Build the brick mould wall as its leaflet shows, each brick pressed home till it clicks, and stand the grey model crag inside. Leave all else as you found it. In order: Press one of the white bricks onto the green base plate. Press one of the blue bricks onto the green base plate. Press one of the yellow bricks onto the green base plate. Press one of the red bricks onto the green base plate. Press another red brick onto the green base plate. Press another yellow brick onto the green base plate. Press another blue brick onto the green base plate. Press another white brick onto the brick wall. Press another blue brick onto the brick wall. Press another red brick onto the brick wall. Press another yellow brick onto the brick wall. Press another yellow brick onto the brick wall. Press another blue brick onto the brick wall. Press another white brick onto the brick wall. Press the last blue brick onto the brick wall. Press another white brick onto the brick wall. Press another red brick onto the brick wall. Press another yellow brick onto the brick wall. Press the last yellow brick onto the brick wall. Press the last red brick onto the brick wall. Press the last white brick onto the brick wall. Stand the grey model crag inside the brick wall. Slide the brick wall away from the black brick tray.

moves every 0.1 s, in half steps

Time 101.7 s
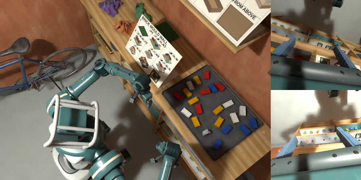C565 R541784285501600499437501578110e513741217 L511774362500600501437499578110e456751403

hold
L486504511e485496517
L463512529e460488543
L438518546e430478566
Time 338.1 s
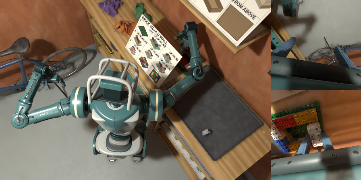C565 R588806476500600500448500585030e594775404 L374803399500600500400500505110e347774334

R500502500
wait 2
R502510498498500498500
R502520498497498496500
R500522498
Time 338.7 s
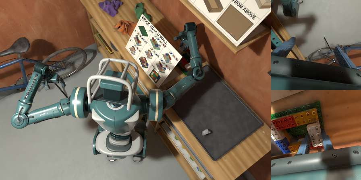C565 R588808476501600499448502585030e594776405 L374803399500600500400500505110e347774334

R500514500
R500506500
R500504500
hold
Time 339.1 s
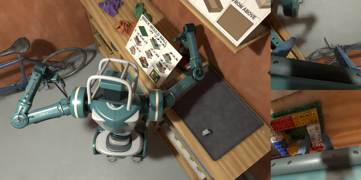C565 R588810476502600499447502585030e594777404 L374803399500600500400500505110e347774334

hold
hold
R502510500
R502520500
R500518500
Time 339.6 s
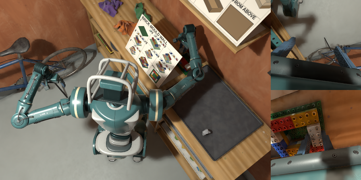C565 R588812475502600499447502585030e594778404 L374803399500600500400500505110e347774334

R500510500
R500506500
hold
hold
R500514500
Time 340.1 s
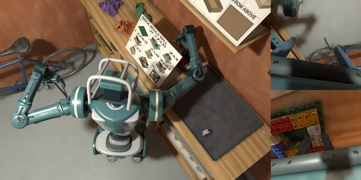C565 R588813475502600499448502585030e595778404 L374803399500600500400500505110e347774334

R500522500
R500530498498500500500
R500536498
R500534498
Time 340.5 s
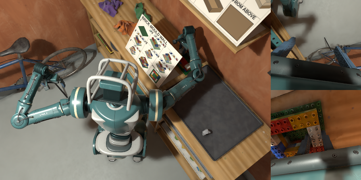C565 R588814475502600500448501585031e595779403 L373803398500600500400500505110e347774333

R500528498
R500516500
R500504500
R500502500
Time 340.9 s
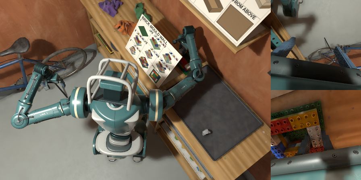C565 R588814475501600499448501585030e595779403 L374803399500600500400500505110e347774333

hold
hold
R500502500498500500515
hold
hold
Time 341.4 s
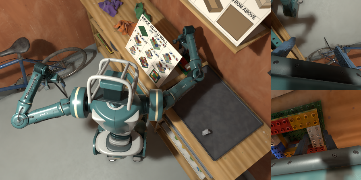C565 R588815476501600499448502585045e595779404 L374802399500600500400500505110e347774334

R500498498
R500490500
R500474500502500502500
R500464500
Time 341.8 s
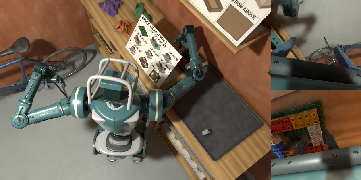C565 R588813475501600499448502585045e594778404 L374802399500600500400500505110e347774334

R500460500502500502500
R500468502
hold
R500498500
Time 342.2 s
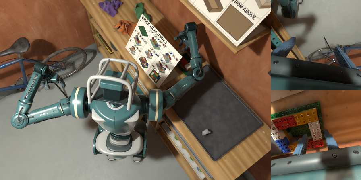C565 R588806475500600500448500585045e594776404 L374803399500600500400500505110e347774334

hold
hold
B501501496
B502502483
B504503466
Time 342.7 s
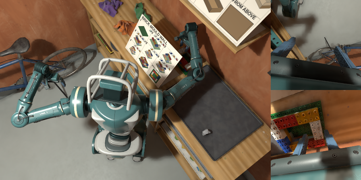C565 R590806474500600500449500586045e595776403 L374803401500600500400500507110e346774336

B505505450
B506506439
B507507433
B508506432
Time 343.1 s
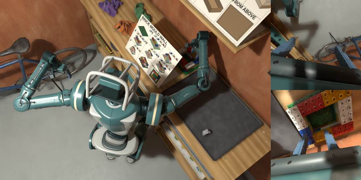C565 R608806455500600500465500593045e601776384 L383803420500600500403500523110e344774361

B507506438
B506505448
B504504463
B502502480
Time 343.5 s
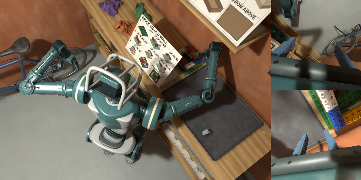C565 R622806436500600500479500598045e603776367 L394803436500600499408500538110e346774384

hold
hold
hold
hold
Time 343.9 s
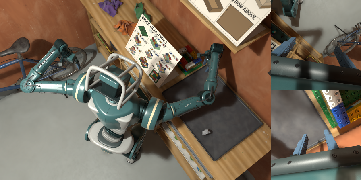C565 R622806435500600500480500598045e603776366 L395803437500600500408500539110e347774386

R499500494500500500518
R495498465500496500500
R493496432500494500500
R490498405500492500500
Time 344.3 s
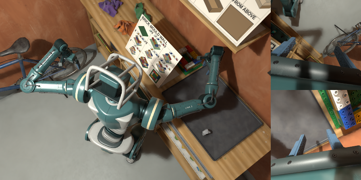C565 R622806430501600500479500598058e606777359 L395803437500600500408500539110e347774386

R488500394501490502500
R487500388499488503500
R486500386498488501500
R487500388498490501500
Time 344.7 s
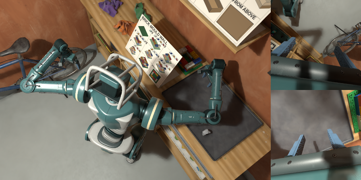C565 R619806405501600500470500596063e607778335 L395803437500600500408500539110e347774386

R487500388499490503500
R488500385499488503500
R487500388500488500500
R487500388500490500500e450474390
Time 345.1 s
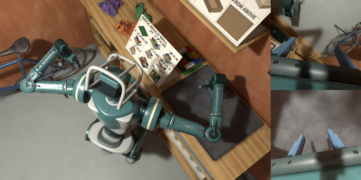C565 R617806381501600500463500593063e601773310 L395803437500600500408500539110e347774386

R488500390498490501500e444484398
R490500389499488503500
R490500389499488503500
R488500390500490500500
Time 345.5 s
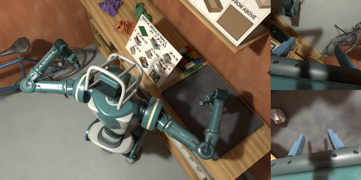C565 R615806357500600500455500589063e588769289 L395802437500600500408500539110e347774386

R487500388500490500500e409474422
R488500390500490500500
R490502398499490498500
R493512420499492498500
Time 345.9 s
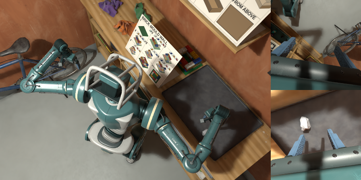C565 R612807334500600501449499586063e569766274 L395803437500600500408500539110e347774386

R495520442
R497514469498498501500
hold
R500500500
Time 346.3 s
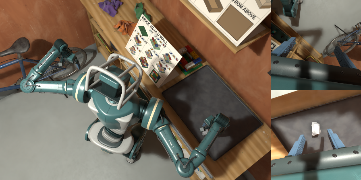C565 R611809326500600500447500585063e562767270 L395803437500600500408500539110e347774386

hold
R500502500500504500500
R503514501500516500500
R504528500500526500500
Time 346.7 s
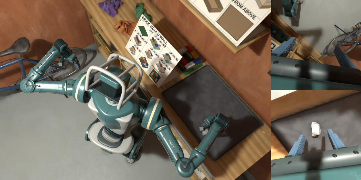C565 R612811326500600500453500588063e562766270 L395803437500600500408500539110e347774386

R504538500500524500500
R503542501500516500500
R500546500500508500500e498514497
R500546500
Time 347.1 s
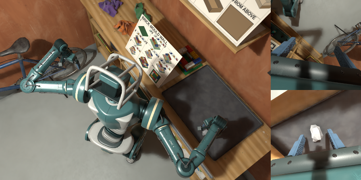C565 R612821326500600500463500593063e562767270 L395802437500600500408500539110e347774386

R500534500
R500518500
hold
hold
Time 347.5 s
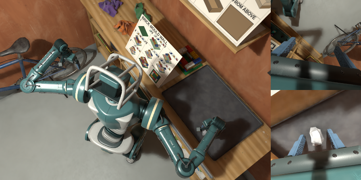C565 R612824326500600500462500593063e562768270 L395803437500600500408500539110e347774386

R500500500500500500460
R500500500500500500460
R500500500500500500460
R500500500500500500465
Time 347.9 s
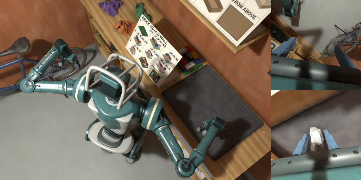C565 R612824326500600500462500593039e562768270 L395803437500600500408500539110e347774386

hold
hold
hold
hold
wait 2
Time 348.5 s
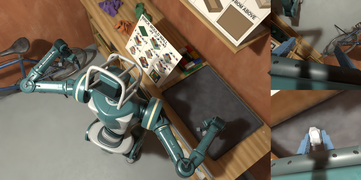C565 R612824326500600500462500593031e562768270 L395803437500600500408500539110e347774386

R500470504
R501440513
R503440547500498500500
R507456583e571498538
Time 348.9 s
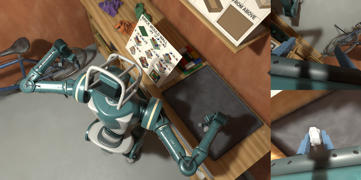C565 R613814333500600500462500592031e565766272 L395803437500600500408500539110e347774386

R509472605498496501500
R509482612501496502500
R505488614501496502500
R505490614500496500500
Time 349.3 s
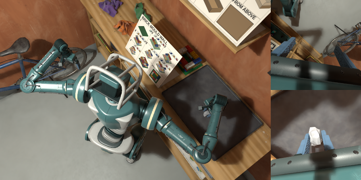C565 R614810357499600500459500591031e584767285 L395803437500600500408500539110e347774386

R504490613500496500500
R503490614500496500500
R501488615502496499500
R499490616502496499500
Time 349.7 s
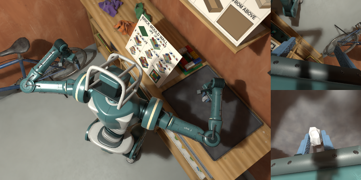C565 R614808381500600500457500590031e600772307 L395803437500600500408500539110e347774386

R496490615502496499500
R495490614500496500500
R493488613500496500500e523518620
R490488612501496497500e512508617
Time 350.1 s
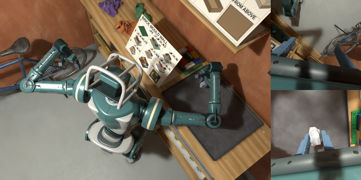C565 R613805405499600499454500589031e607778332 L395802437500600500408500539110e347774386

R486488614501496497500e503498614
R484492611502496499500e496482606
R481490613502496499500e487472600 Le501496497
R479492610502496499500e478468601
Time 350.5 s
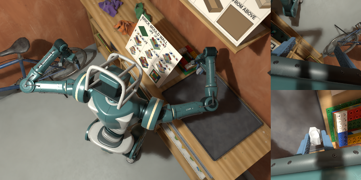C565 R609803429500600499452501588031e606775356 L395802437500600500408500539110e347773385

R474494613502496499500e470470599
R470496611502496499500e461476600
R462496606502496499500e452482598
R459500601502496499500
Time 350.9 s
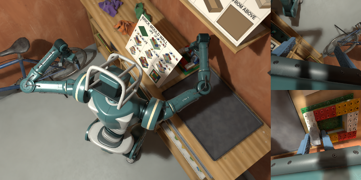C565 R601802452500600499450501586031e598770378 L395803437500600500408500539110e347774386

R465512580502496499500
R474522554
R488520526
hold
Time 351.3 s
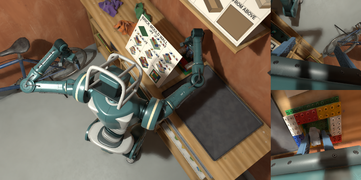C565 R596805462500600499448501586031e590770390 L395803437500600500408500539110e347774386

hold
hold
hold
R499518498
